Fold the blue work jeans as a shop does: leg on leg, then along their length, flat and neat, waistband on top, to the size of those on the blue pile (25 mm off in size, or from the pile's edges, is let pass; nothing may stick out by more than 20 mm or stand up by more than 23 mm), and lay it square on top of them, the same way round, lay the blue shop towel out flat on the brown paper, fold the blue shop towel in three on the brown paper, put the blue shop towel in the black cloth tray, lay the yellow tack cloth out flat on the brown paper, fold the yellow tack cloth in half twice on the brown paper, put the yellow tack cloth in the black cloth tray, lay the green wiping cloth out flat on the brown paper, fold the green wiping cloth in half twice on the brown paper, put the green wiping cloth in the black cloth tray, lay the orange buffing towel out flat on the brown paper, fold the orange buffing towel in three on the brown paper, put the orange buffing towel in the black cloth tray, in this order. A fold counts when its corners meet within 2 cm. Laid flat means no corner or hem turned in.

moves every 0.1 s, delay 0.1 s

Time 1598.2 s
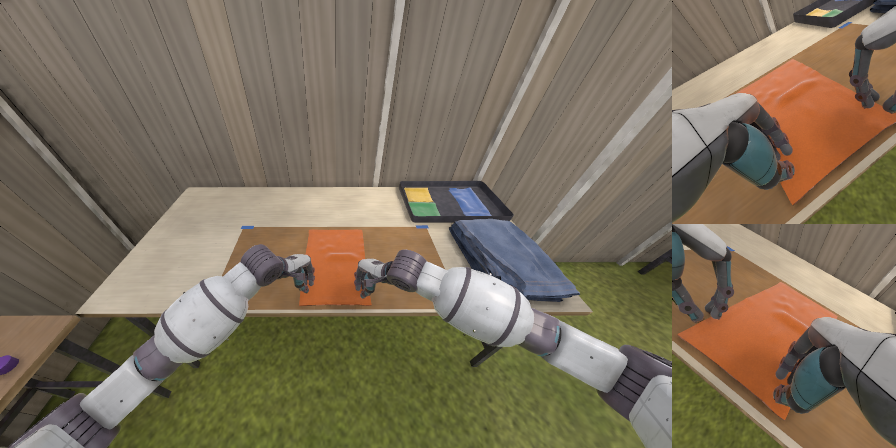C542 R521675360482598488475507597011t522542653i530573654m506573654e633618275 L473674362518598489477493403010t522457653i530427654m505427654e378639260 E500542

L501501500
hold
L500501500500500500500
hold
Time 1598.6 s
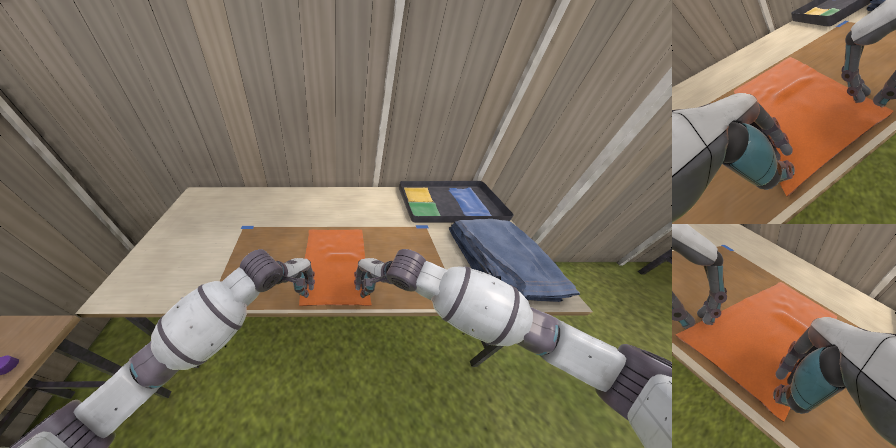C542 R521675360482598488476507597011t522542653i530573654m506573654e633618274 L473674360519598488476493403010t522457653i530427654m505427654e378639259 E500542

R499500499
hold
hold
hold
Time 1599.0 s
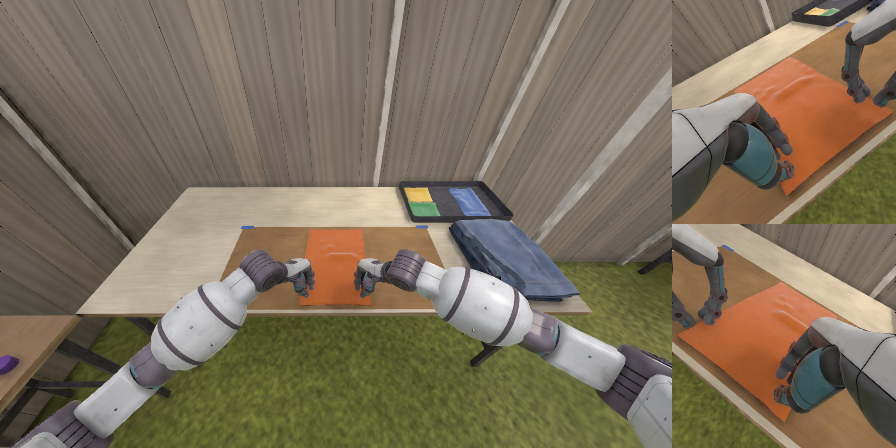C542 R521675360482598488476507597011t522542653i530573654m506573654e633618275 L473674360519598488476493403010t522457653i530427654m505427654e378640259 E500542

hold
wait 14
R500505499 L500505500
R501511499 L501511499
R501514499 L501514499
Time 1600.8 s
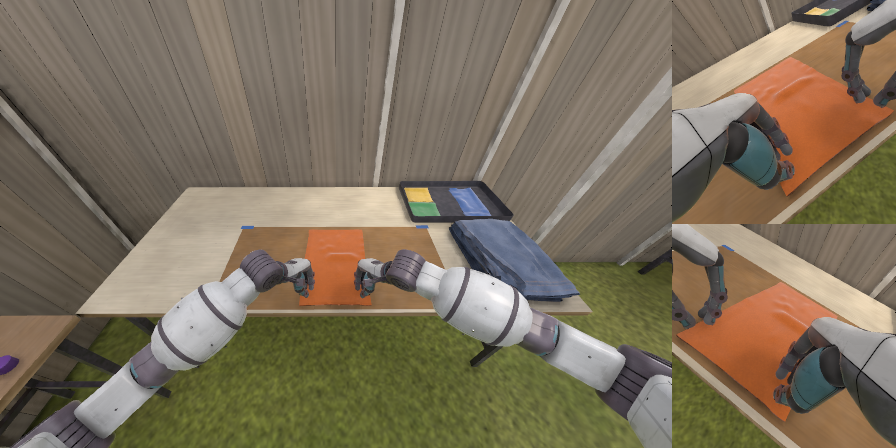C542 R521676360482598488476507597011t522542653i530573654m506573654e633618274 L473675360519598488476493403010t522457653i530427654m505427654e378640259 E500542

R501512500 L501512500
R501512500 L501512500
R501512500 L501512500
R500508499 L500507500
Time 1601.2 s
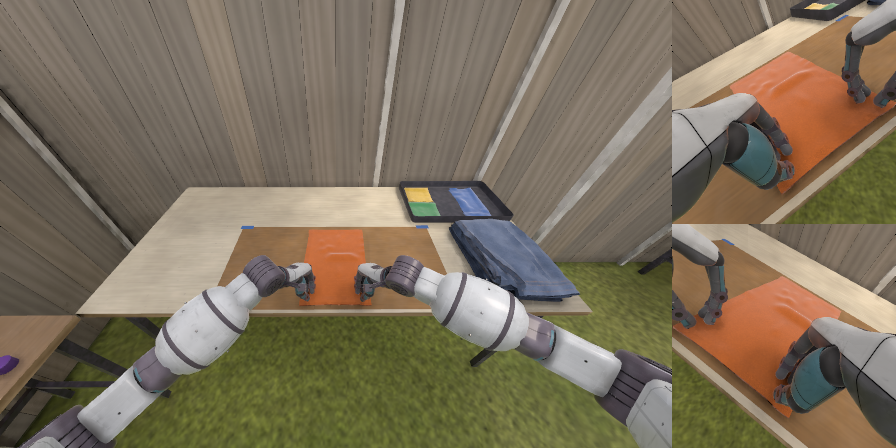C542 R521681360482598488475507597011t522542653i530573654m506573654e632620273 L474681360519598488476493403010t522457653i530427654m505427654e379641257 E500542

L500502500
R500502499
Rm500501501
R500502499 L500501499m500500501
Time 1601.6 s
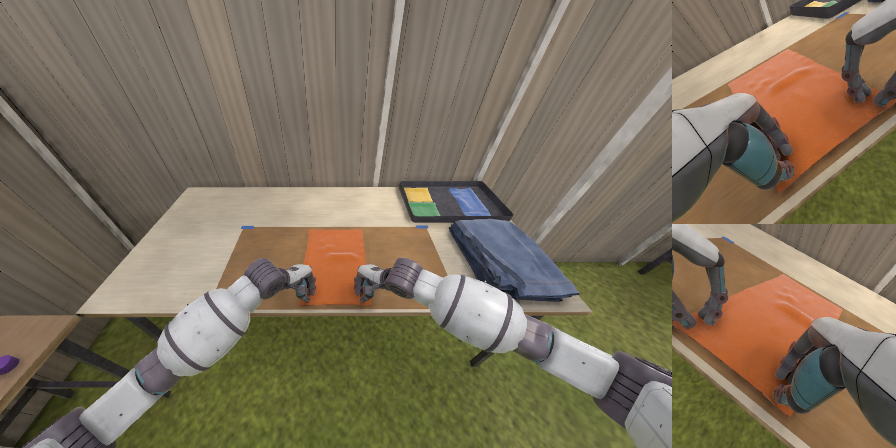C542 R521683360482598489476507597010t522542653i530573654m506573654e632621273 L474683360519598488476493403010t522457653i530427654m506427654e379641257 E500542

R500502495 L500500496
R501502491m500501502 L500500492m501500501
R501502489 L500501489
R500502488 L500501489
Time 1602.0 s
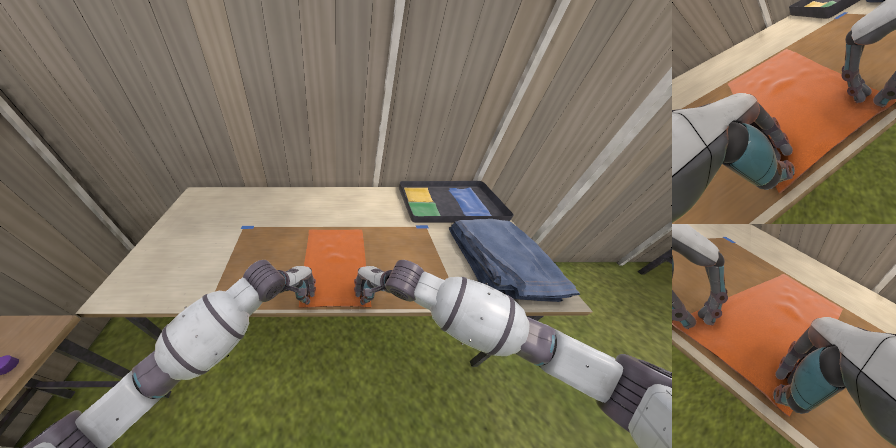C542 R521683358482598489475506597010t522542653i530573654m506573654e632621271 L474683358518598489476493403010t522457653i530427654m506427654e379641255 E500542

R500502488 L500501490m500499501
R500502489e504498496 L500501491
Rm500501501 L500501494
hold
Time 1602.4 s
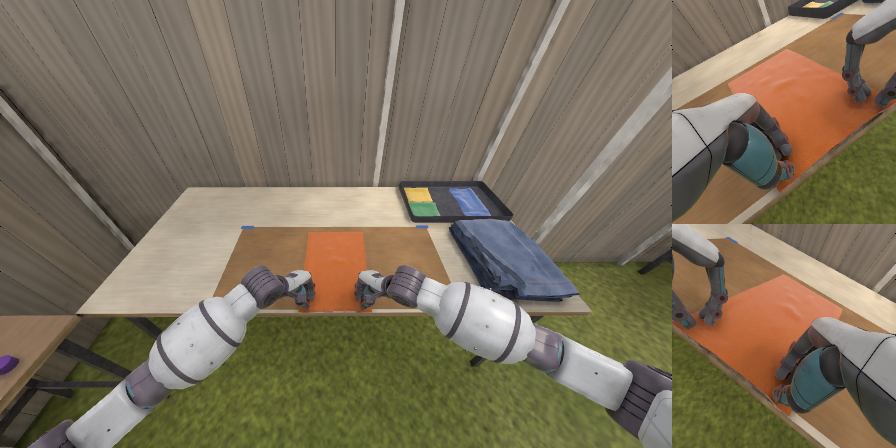C542 R521683353482598489475506597011t522542653i530573654m506573655e634620269 L474682354519598489476493403010t522457653i530427654m506427655e377641252 E500542

Lm499499500
L500501500
R500502498
R500502495 L500501497
R500503492 L500501494
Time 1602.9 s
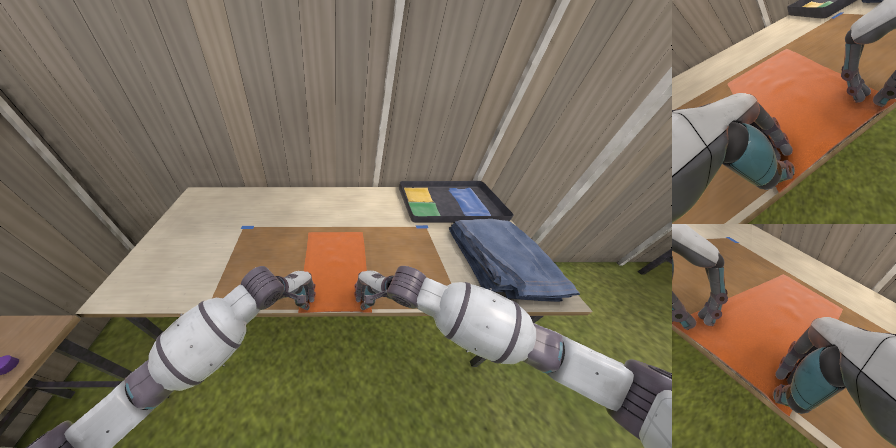C542 R521683353482598489475506597010t522542653i530573654m506573655e634620269 L474683353519598489476493403010t522457653i530427654m506426654e377641252 E500542

R500503491m500502500 L499501492
R500502491 L499501491m500500501
R501502491 L500501491
R501502491 L501501492
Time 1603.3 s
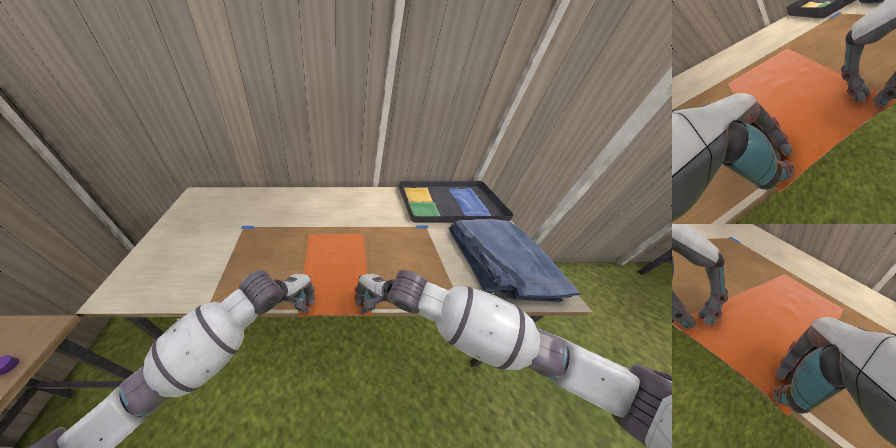C542 R521683350482598489476506597011t522542653i530573654m506574654e635620267 L474682350519598489476493403010t522457653i530427654m505426655e376641249 E500542

R500502491m500500501 L501501492
R500502492 L500501492
R500502494m500499501 Lm500501500
hold
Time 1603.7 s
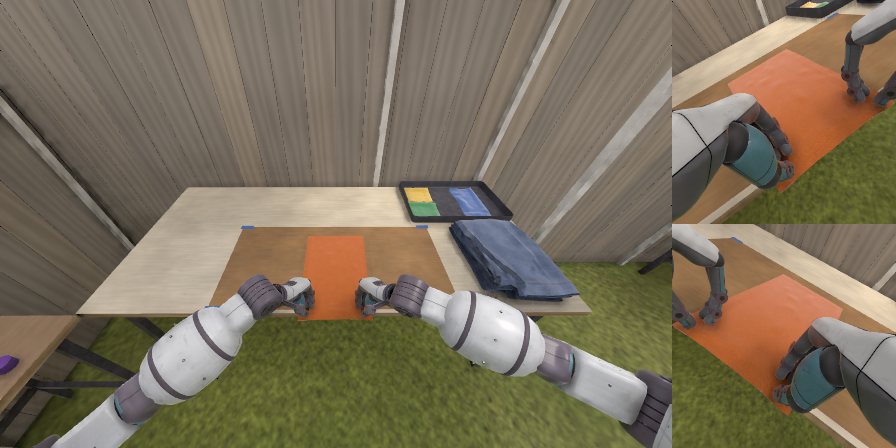C542 R521683347482598489475506597011t522542653i530573654m506574655e636620265 L474682347519598489476493403010t522457653i530427654m505426655e375641247 E500542

hold
hold
L500501499
Lm501499499
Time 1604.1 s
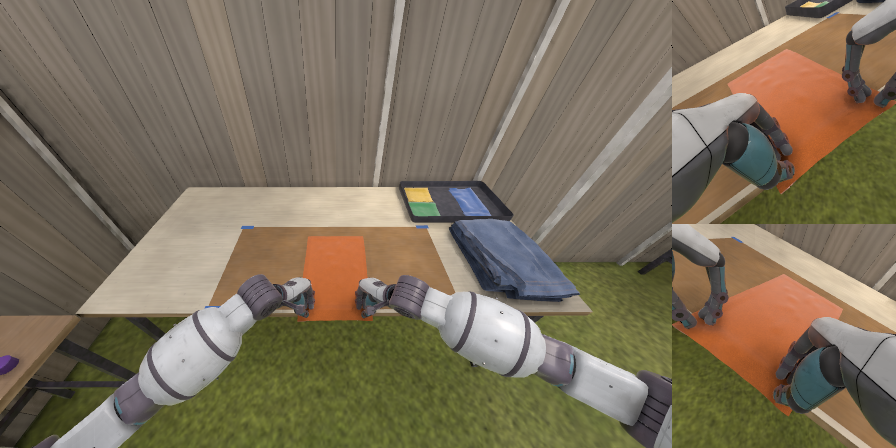C542 R521683346482598489475506597010t522542653i530573654m506573655e636620265 L474682347519598488476493403009t522457653i530427654m506428655e375641247 E500542

R500499499 L500498499
R500495499 L500493499
R500491499m499500500 L500490500
R500489499 L500489499m499500501
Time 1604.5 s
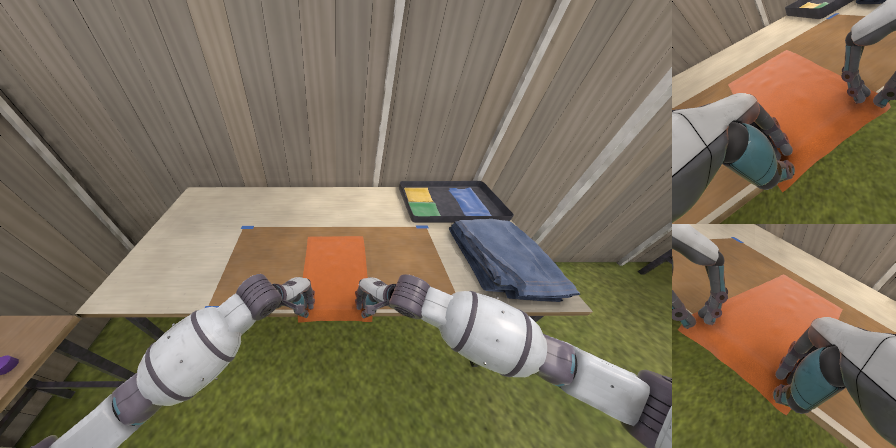C542 R521681346482598488476507597011t522542653i530573654m506574655e636620265 L474680346519598488476493403010t522457653i530427654m506427654e375641247 E500542

R501493499m500500499 L500493499
R501498499
hold
hold
hold
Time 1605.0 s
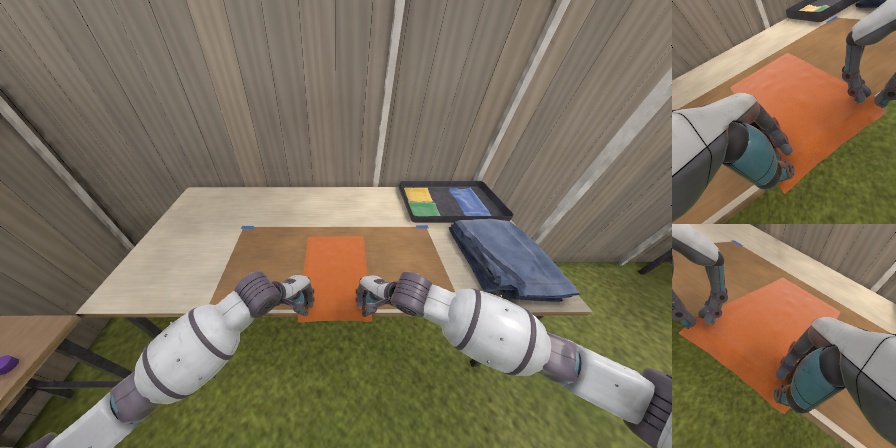C542 R521679345482598488476507597011t522542653i530573654m506573654e637619265 L474678346519598488476493403010t522457653i530427654m505427655e375640247 E500542

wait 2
Re494511491
Re489521483
Re486525481
R499500500e484525481
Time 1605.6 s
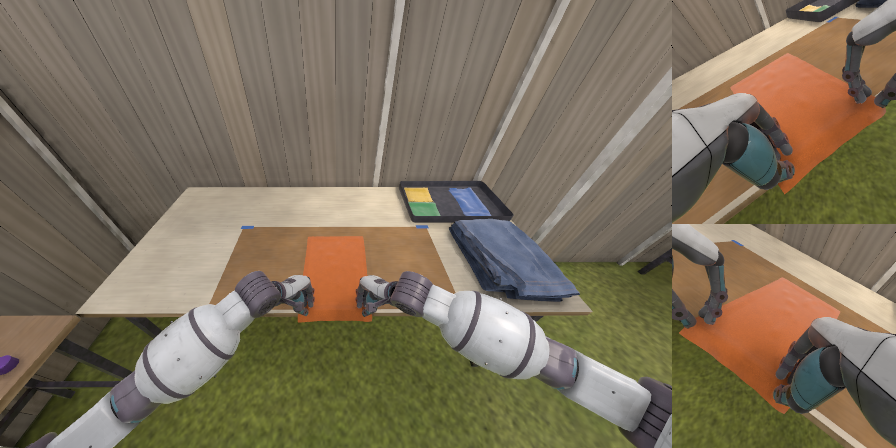C542 R521679345481598488476507597011t522542653i530573654m506573654e635623262 L474678346519598488476493403010t522457653i530427654m505427655e375640247 E500542

R499500500e482524480
Re481524480
Re479525479
Re477525479
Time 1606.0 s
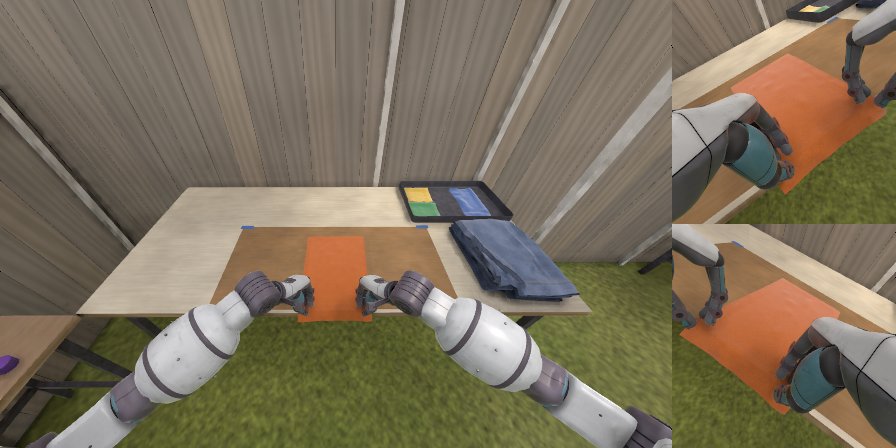C542 R521678346481598488475507597011t522542653i530573654m506573654e627634253 L474678346519598488476493403010t522457653i530427654m505427655e374640248 E500542

Re476523480
Re481517485
R500501500
hold
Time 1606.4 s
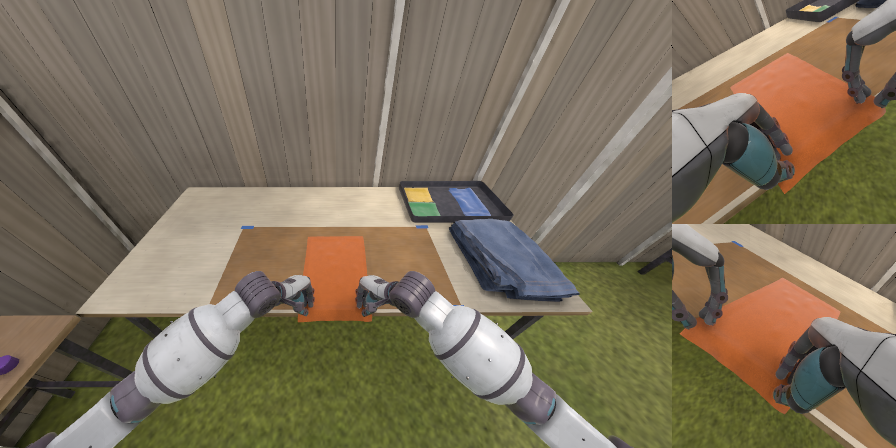C542 R521679345481597488475507597011t522542653i530573654m506573654e618643245 L474678346519598488476493403010t522457653i530427654m505427655e375640248 E500542

hold
hold
hold
R501499495507501502500 L498499496506499498500
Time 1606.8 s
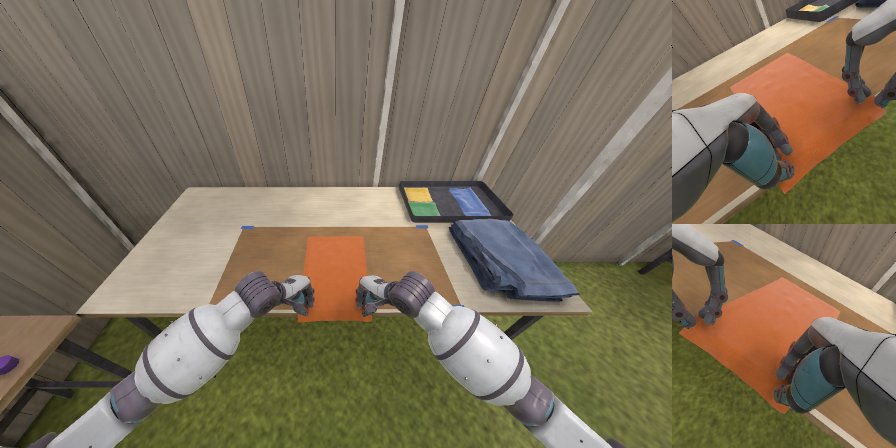C542 R521679345482598488476507597011t522542653i530573654m506573654e618643245 L474678346519598488476493403010t522457653i530427654m505427655e374640248 E500542

R503498491513502504500 L496498491513498496500
R504497487515503505500 L496497487515498495500
R503496487515503505500 L496496487516498495500e492499459
R503498489515502505500 L496498489516497495500
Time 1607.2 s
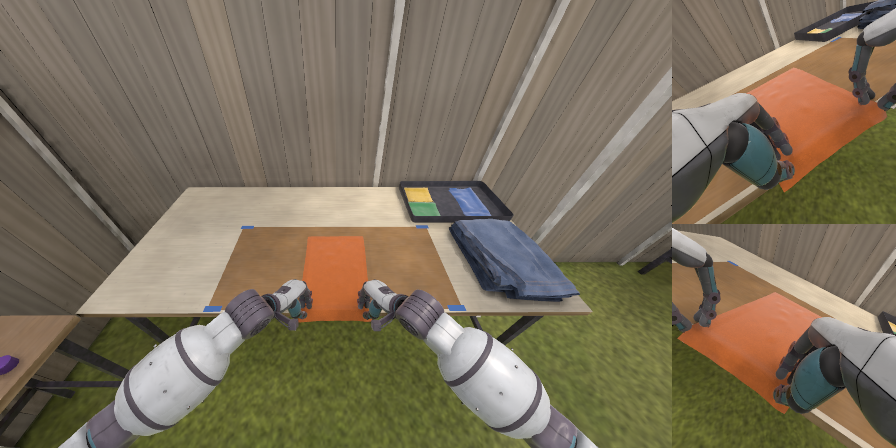C542 R522677343476597506479489597011t522542653i530573654m506573654e620643234 L473677343524597506479511403010t522457653i530427654m505427655e372640237 E500542

R503499490516502505500 L497500490515497495500
R503498491516503505500 L497498491516497495500
R502500489516503505500 L497499489516497495500
R502502487516503505500 L498502487516498495500
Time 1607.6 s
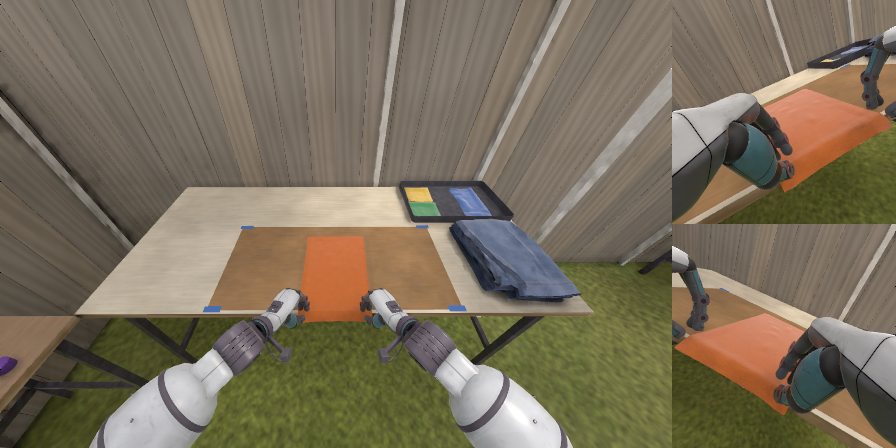C542 R523676339470591528484466593011t522542653i530573654m506573654e619643213 L471675339531591528485534407010t522457653i530427654m505427655e372641216 E500542

R501505486515503505500 L499505486516498496500
R500507486515502505500 L500506486516497496500
R500507486516502505500 L500507487516497495500
R501508487516503505500 L500508487515497495500
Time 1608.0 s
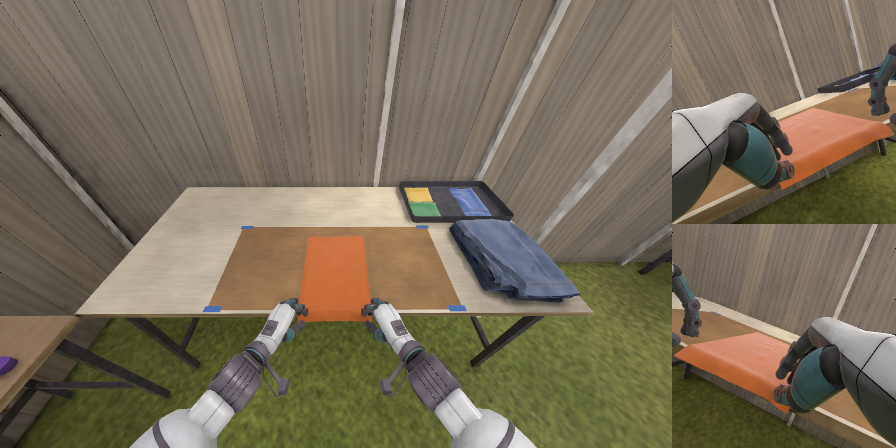C542 R524677334464580549490445583011t522542653i530573654m506574654e609645192 L471676335536579549491555417010t522457653i530427654m505427655e383644193 E500542

R501508487516503505500 L500508486515497495500
R500508487515503505500 L499508487516497495500
R500507488514503505500 L500508488515497496500
R500505492509502503500 L501506492509498498500
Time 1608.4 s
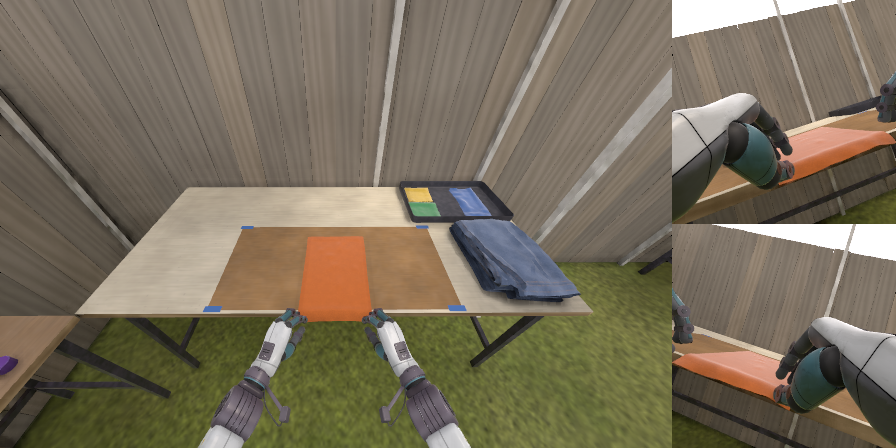C542 R524679330461564567498427568011t522542653i530573654m506573654e587647172 L471679330539563567498573432010t522457653i530427654m505427655e408647172 E500542

L500503497503499499500
hold
L500501501
hold
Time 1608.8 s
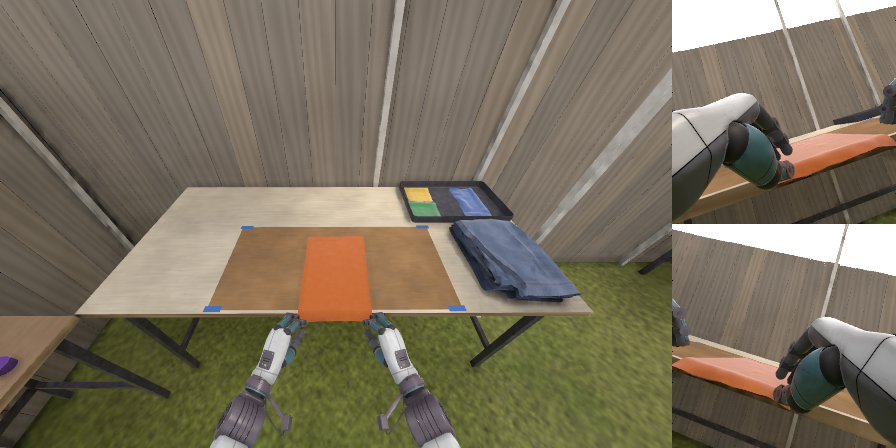C542 R524680328461559570500423564011t522542653i530573654m506573654e578647167 L471679328539559571500577436010t522457653i530427654m505427655e419647167 E500542

hold
Lt500495500i499494500m501494499
hold
Li499487502m501488504
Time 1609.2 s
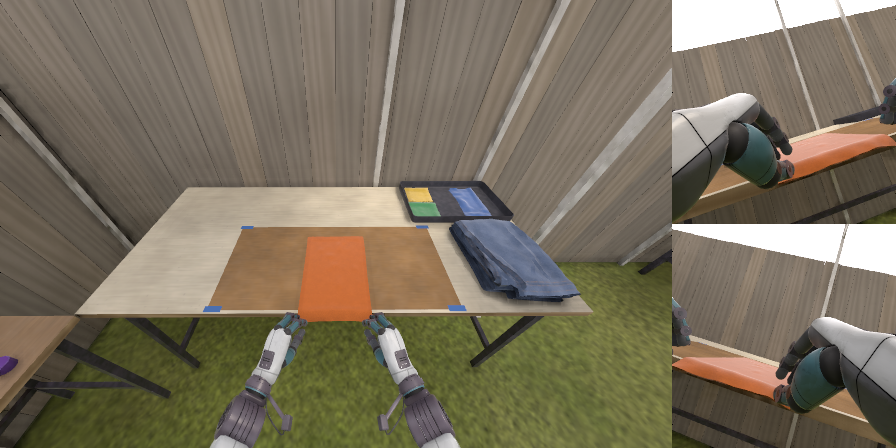C542 R524680328461559570500423564011t522542653i530573654m506573654e578647168 L471679328539559571500576436010t522455653i530425654m506424654e419647167 E500542

Li500487502m500488504
Li500487502m500488503
Li500487501m500487503
Li500487501m500487502
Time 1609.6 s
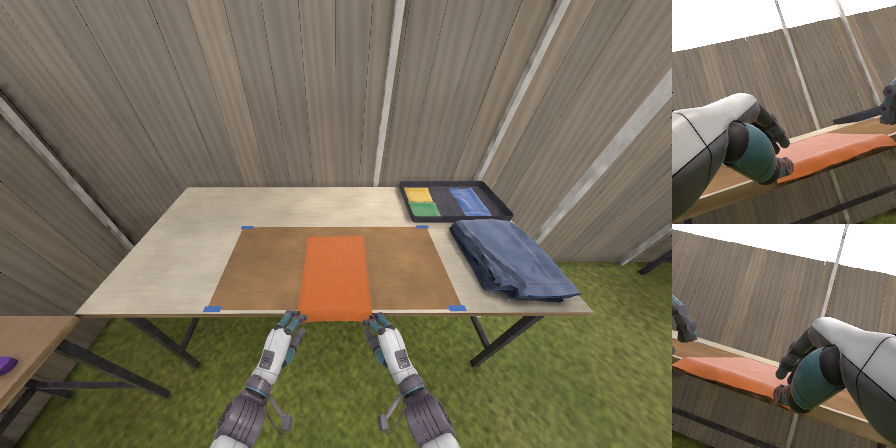C542 R524680328461559570500424564011t522542653i530573654m506573654e578647168 L471679328539559571500576436022t522452653i529409657m506410658e419647167 E500542

Li500487500m500487502
Li501487500m500487501
Li501487499m500487501
Li501487499m500487500
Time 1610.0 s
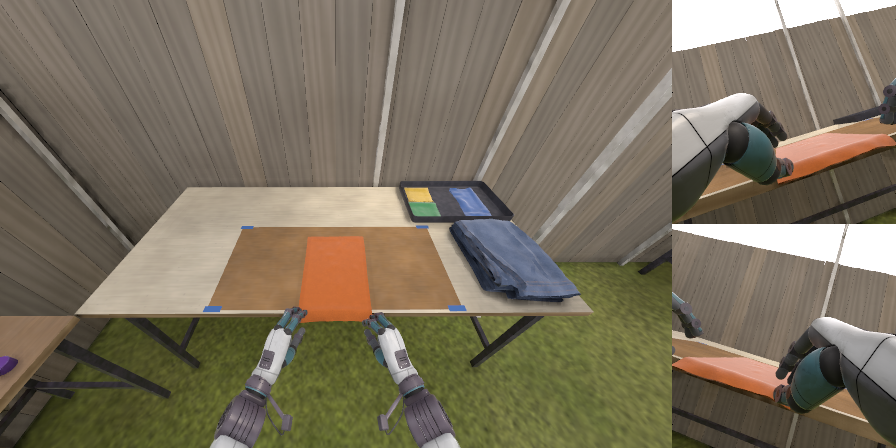C542 R524680328461559570500424564011t522542653i530573654m506573654e578647167 L471679328539559571500576436039t522452653i530393657m506393661e419647167 E500542

Li500487498m500488499
Rt500505500i500506500m500507500 Li500487497m500490498
Rm501507499 Lt500499500i500487497m500490498
Ri499514503m501510502 Li501488497m500490498
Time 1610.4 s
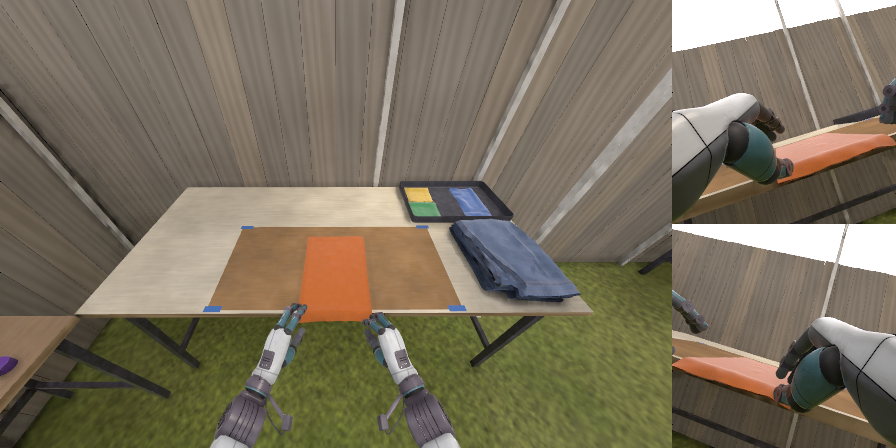C542 R524680328461559570500424564012t522544653i530576654m506577654e578647168 L471679328539559571500576436054t522452653i530376655m506379660e419647167 E500542

Ri499514502m501513504 Li501490497m500490498
Ri500514502m500513504 Li501490496m500491497
Ri500514501m500514503 Lm500491497
Ri501514500m500514502 Lt500499499m500491496
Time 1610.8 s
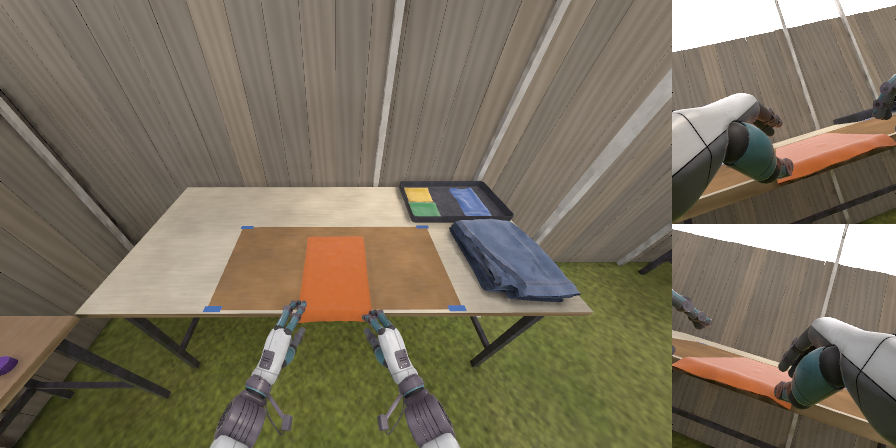C542 R524680328461559570500424564024t522547653i529592657m507591658e578647168 L471679328539559571500576436066t522452653i531363651m506367657e419647167 E500542

Ri500514500m500514502 Lm500491497
Ri501514499m500514501
Ri500514499m499514501 Lt500499500m500497499
Ri501514498m499514500
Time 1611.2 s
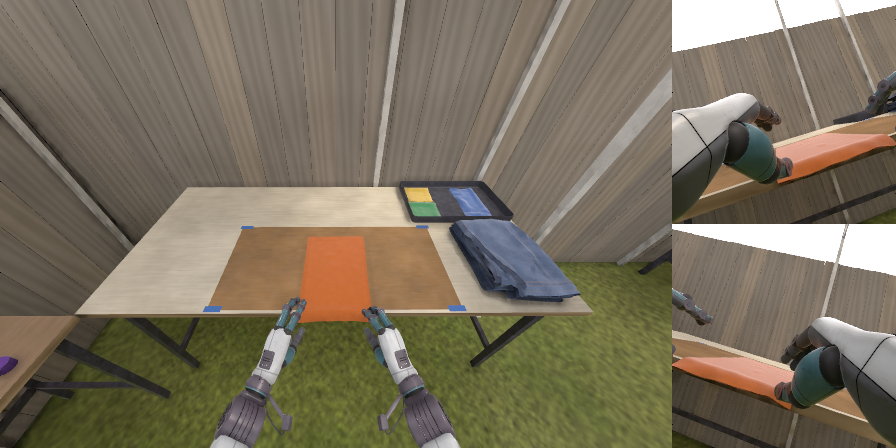C542 R524680328461559570500424564042t522547653i530610657m507609660e578647168 L471679328539559571500576436072t521450652i531360649m506357653e419647167 E500542

Ri501514497m500513499
Rt500501500i501514497m500511498
R500502500501500500500i500513496m500510497 L500502500
R501511501503500500500i500510497m500510497 L499511500503500500500
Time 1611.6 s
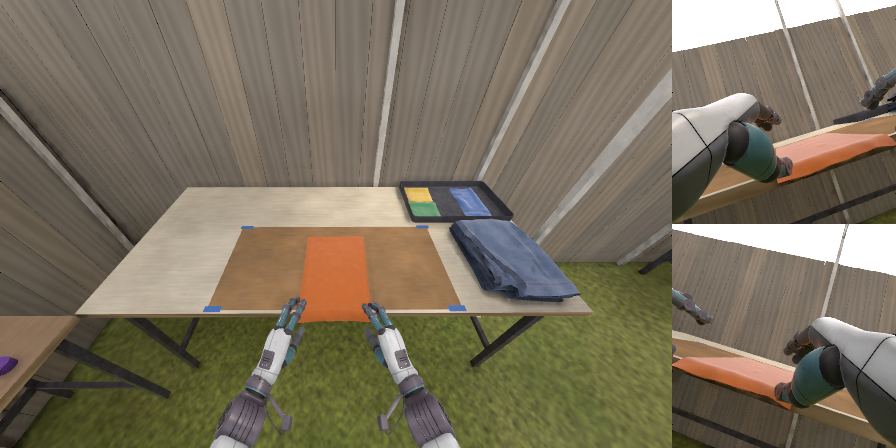C542 R524680328461559571500423564059t522548653i531628654m506625659e578647168 L471679328539559571500576436071t521450652i531360649m506357653e419647167 E500542

R502521502505500500500i500510497m500510497 L499521501505500500500
R503525502506500501500i500506498m500511497 L500525501506500500500e529507502
R503524503505500501500t500501499i500504498m500510496 L501524502506500500500
R502521508504500500500m500507497 L500522506504500500500
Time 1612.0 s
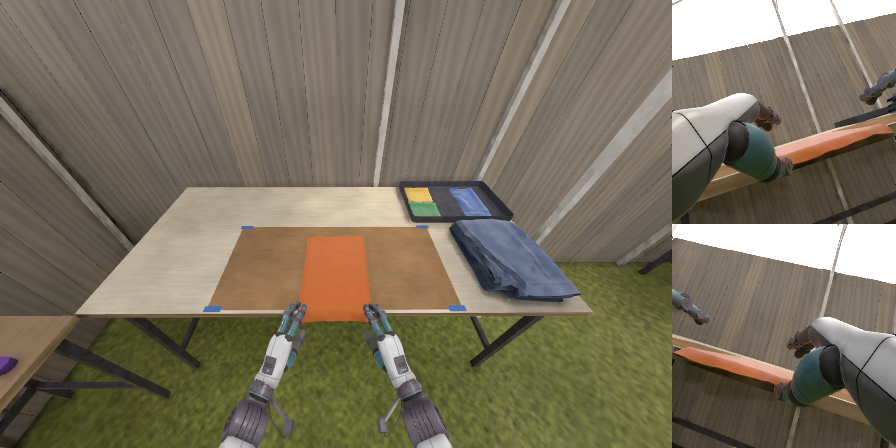C542 R525688329461554575500419558070t522548653i531639650m506638655e572649168 L471688329539554575500581442071t521450652i531359649m506357653e427649167 E500542

R500518513t500501499 L500519512502500500500
R500516518t500501500 L499515517
R500512521 L499512520
R500506522500500500500 L499506523
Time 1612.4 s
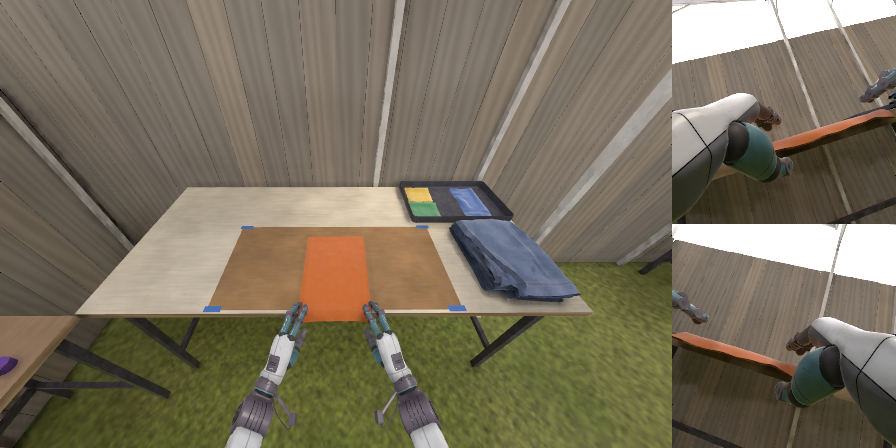C542 R525696335461551576500417556070t521549652i531636651m506643653e568653175 L471695335539551577500583444071t521450652i531359649m506357653e433653173 E500542

R500501521 L500501522
R500499513 L500499513
R500499504
L500500499
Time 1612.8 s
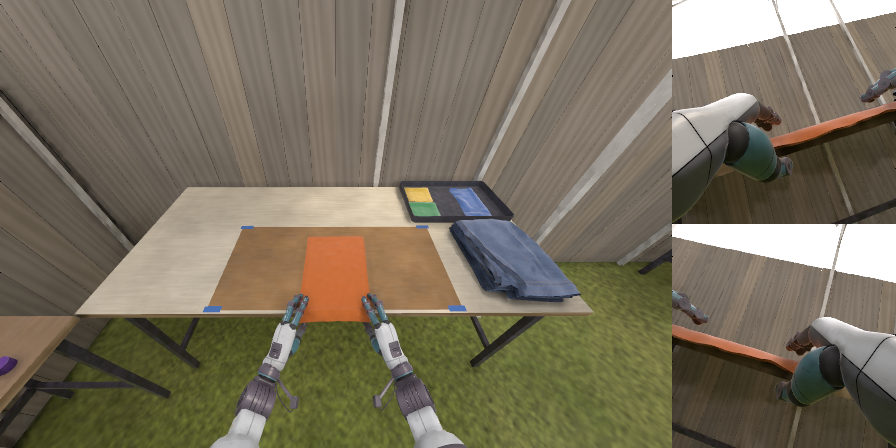C542 R525697342461551576500417556070t521550653i531636651m506643653e569657182 L470696342539551576500583444071t521450652i531359649m506357653e432657181 E500542

R500499499
R500500500 L500499500
R500496500 L500496500
R500492500 L500493500
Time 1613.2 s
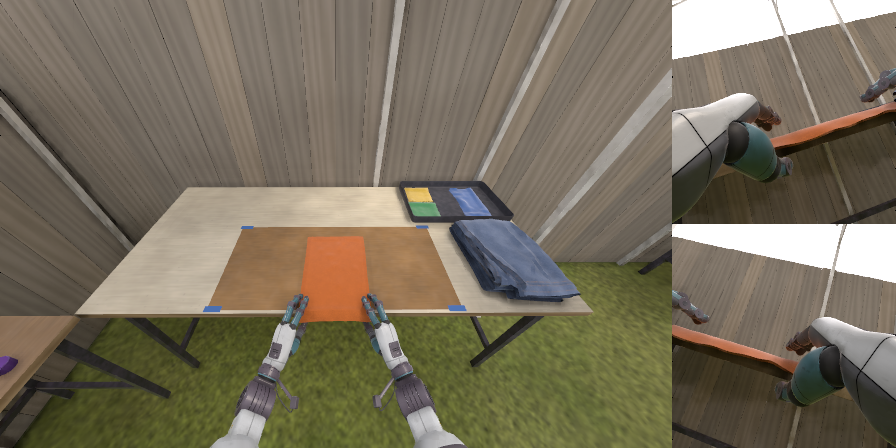C542 R525696342461551576500417556070t521550653i531636651m506643653e569657183 L470696342539552576500583444071t521450652i531359649m506357653e432657181 E500542

R500491498e499498496 L500491499
R500490498 L500490498
R500490498 L500491498
R500492497 L500492497
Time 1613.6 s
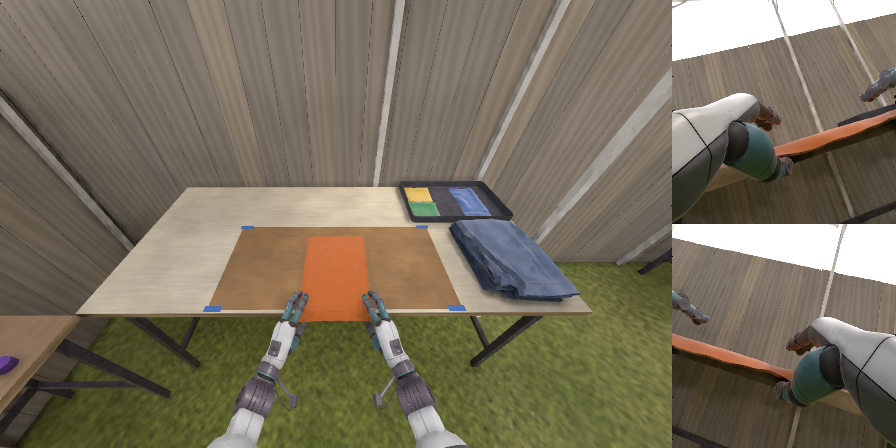C542 R525692343461551576500417556070t521550653i531636651m506643653e569656182 L470692342539552576500583444071t521450652i531359649m506357653e430656181 E500542

R500491498 L500490499
R500491499 L500490499
R500491500 L500491500
R500491501 L500492501
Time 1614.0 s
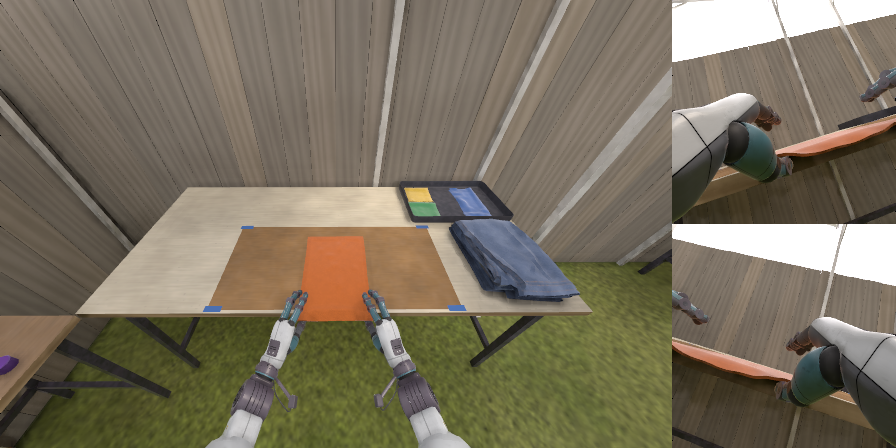C542 R525688342461551576500417556070t521550653i531636651m506643653e570655180 L471688341539552576500583444071t521450652i531359649m506357653e429655179 E500542

R500495501 L500495501
hold
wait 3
R500499501
hold
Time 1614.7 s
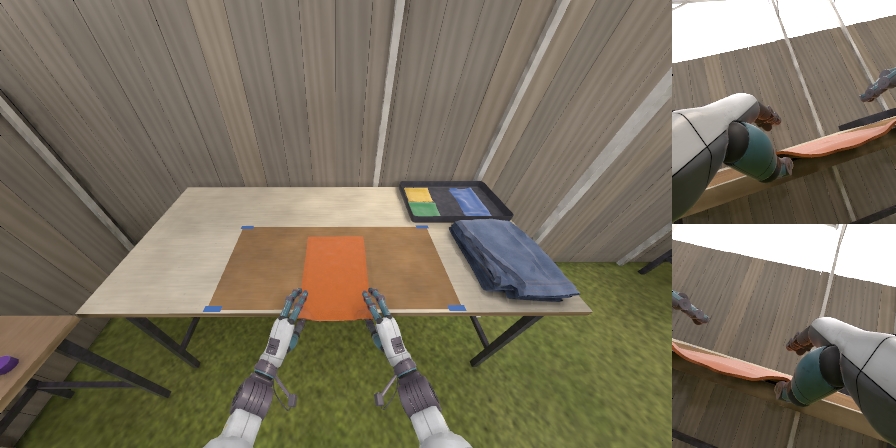C542 R525687342461551576500417556070t521550653i531636651m506643653e571655180 L471686341539552576500583444071t521450652i531359649m506357653e428655179 E500542

R500500501
hold
hold
hold
Li499508503m500513503
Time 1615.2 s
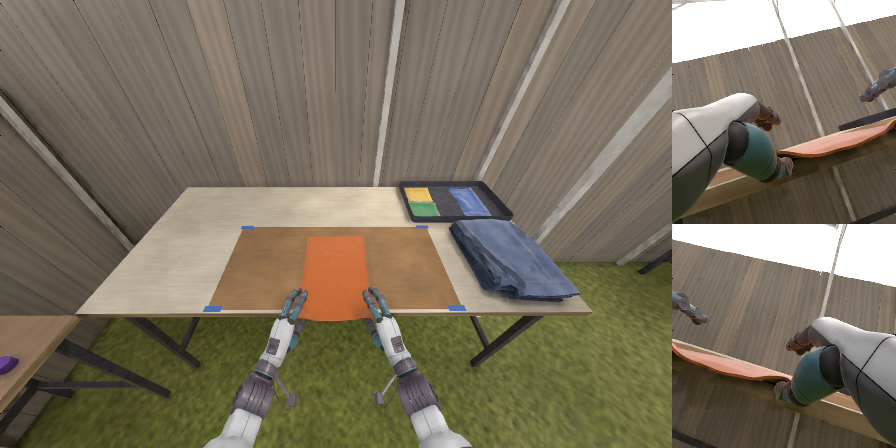C542 R525686342461551576500417556070t521550653i531636651m506643653e571655180 L471686341539552576500583444071t521450652i531359649m506357653e428655179 E500542

Li499512505m499513503
Li500512505m498513503
Li503513504m497513502
Li503513504m498513502
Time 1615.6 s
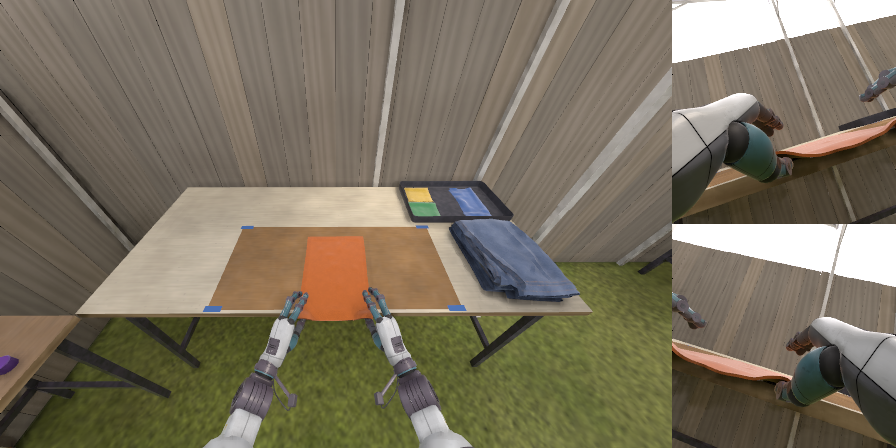C542 R525686342461551576500417556070t521550653i531636651m506643653e571655180 L471686341539552576500583444058t521450652i531371654m505370656e428655179 E500542

Li502513503m499513501
Li500513502m500513500
Li499513502m501513500
Li499513501m501513499
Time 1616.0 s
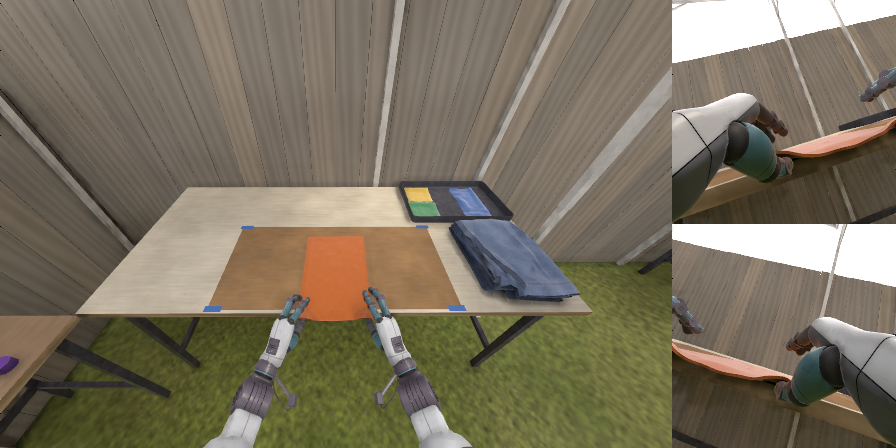C542 R525686342461551576500417556070t521550653i531637651m506643653e571655180 L471686341539552576500583444041t522450652i533389658m503388657e428655179 E500542

Lt500501500i499513501m501512499
Li499513500m501511499
Li499513499m500510499
Ri499492503m500490502 Li499513499m500509500
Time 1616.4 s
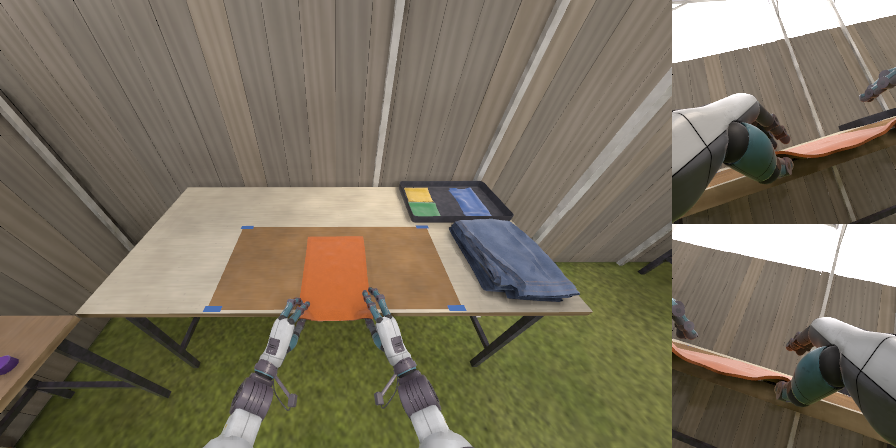C542 R525686342461551576500417556070t521550653i531637651m506643653e571655180 L471686341539552576500583444026t522450652i532405659m505402656e428655179 E500542

Ri500497501m500486503 Lt500501500i499513498m500509499
Ri500487505m499486503 Li499513498m501509500
Ri502486504m498486502 Lt500501501i499513497m501509499
Ri503486504m498486502 Lt500501501i499512497m501509499
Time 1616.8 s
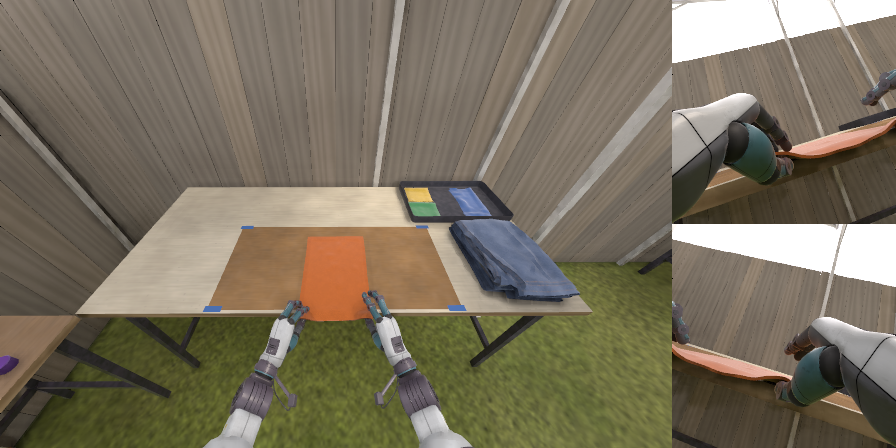C542 R525686342461551576500417556057t521550653i530626655m505629656e571655180 L471686341539552576500583444013t522451652i531421657m505414656e428655179 E500542

Ri502486503m499486501 Li499512496m500509498
Ri500486502m500486500 Li500510496m500509498
Ri499486502m500486500 Lm500509498
Rt500499500i499486501m500487499 Li500506498m501509498
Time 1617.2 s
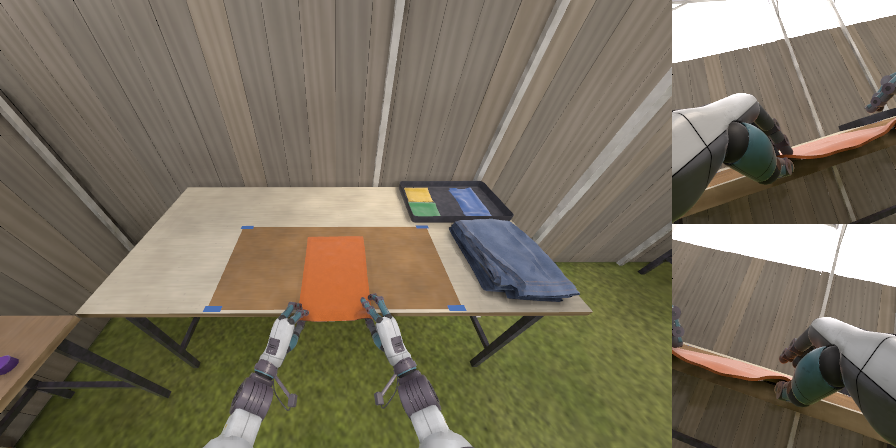C542 R525686342461551576500417556037t522550653i532605659m504611657e571655180 L471686341539552576500583444004t521453654i530432653m505425654e428655179 E500542

Ri499486500m500488500 Lm501509497
Ri499486499m500489499 Lm501508497
Ri499486499m501490500
Rt500499500i499486498m501490499
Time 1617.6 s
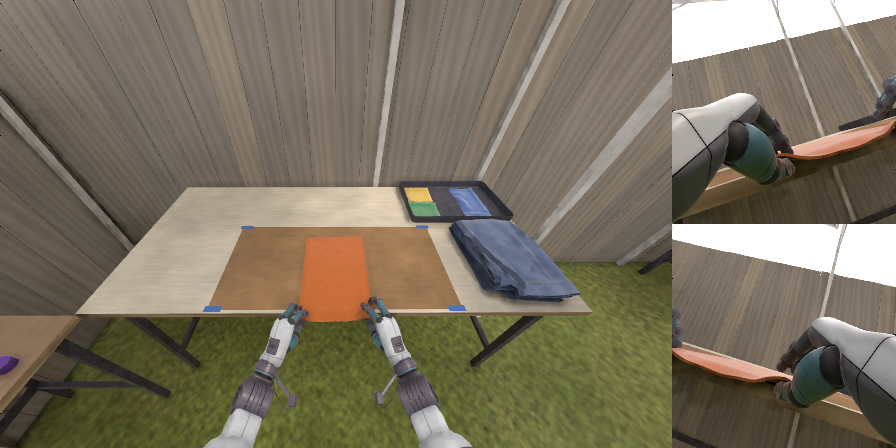C542 R525686342461551576500417556022t522549653i531587659m504596656e571655180 L471686341539551576500583444001t521455654i530434653m506433652e428655179 E500542

Rt500496501i499478496m502495498 Li500497501m499495502
Rt500500501i499479495m501495498 Li500500502
Rm501494499
Rt500504500 Li500503500m500498501
